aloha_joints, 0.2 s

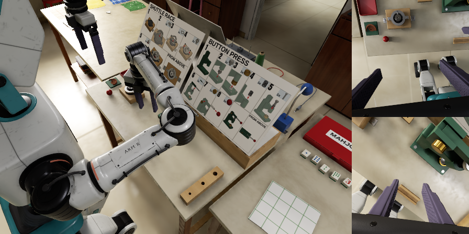R joints 99 14 -86 91 96 -95 50, 450 -12 174, 6 0 -100, 46 -89 3, 52. L joints -23 141 50 102 138 -93 45, 379 225 343, 0 0 -100, 0 -100 0, 128. Torso joints 301. Base. Camera 107 -556 833, 44 49 -75, 74 -67 0
[-0.394, 2.452, 0.870, 1.772, 2.403, -1.625, 0.786, 1.00, 1.736, 0.249, -1.501, 1.588, 1.673, -1.667, 0.869, 0.41, 0.301, 0.000, 0.000, 0.000]

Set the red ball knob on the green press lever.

[-0.394, 2.453, 0.871, 1.771, 2.404, -1.626, 0.785, 1.00, 1.736, 0.241, -1.507, 1.535, 1.726, -1.675, 0.830, 0.41, 0.301, 0.000, 0.000, 0.000]
